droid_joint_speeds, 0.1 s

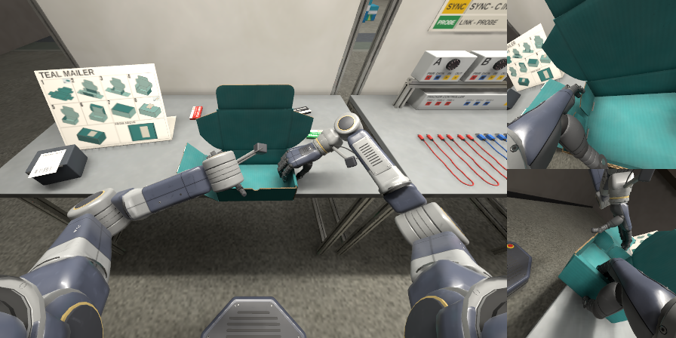R joints 37 62 -62 66 99 -91 -77, 512 -130 892, -3 17 -98, -17 97 18, 22, tips 16 30 123, 21 67 125, 3 66 124, -12 66 121, -28 70 110. L joints 25 62 -79 110 21 -106 100, 492 72 927, 17 -16 -97, -85 -52 -7, 96, tips 18 37 105, 21 -129 107, 3 -128 110, -13 -131 104, -31 -125 84. Torso joints 540. Base. Head 0 49. Camera 112 0 1399, 66 0 -75, 0 -100 0

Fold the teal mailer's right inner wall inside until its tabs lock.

[0.00, 0.00, 0.00, 0.00, 0.00, 0.00, 0.00, 0.71, 0.000, 0.000, 0.000, 0.000, 0.000, 0.000, -0.002, 0.004, 0.010, -0.010, 0.008, 0.008, 0.000, 0.000, 0.000, 0.00, 0.00, 0.00, 0.00, 0.00, 0.00, 0.00, 0.00, -0.010, -0.001, 0.007, 0.000, 0.000, 0.000, -0.005, -0.012, -0.008, 0.000, 0.000, 0.000, 0.000, 0.000, 0.000, 0.000, 0.000, 0.000, 0.00, 0.00, 0.00]
